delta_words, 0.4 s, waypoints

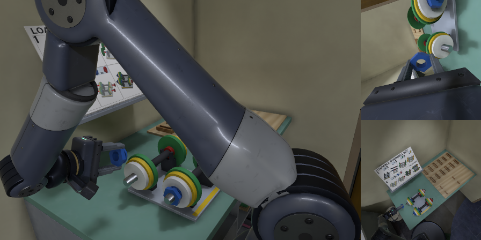R -173 321 568, 55 31 78, -22 95 -22, 46. Base. Camera 517, -1 37 93, 100 3 0

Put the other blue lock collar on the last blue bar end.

R left 16 down 75 away 7 tipaway 1 ccw 4 tipright 24 close 10 B500500500
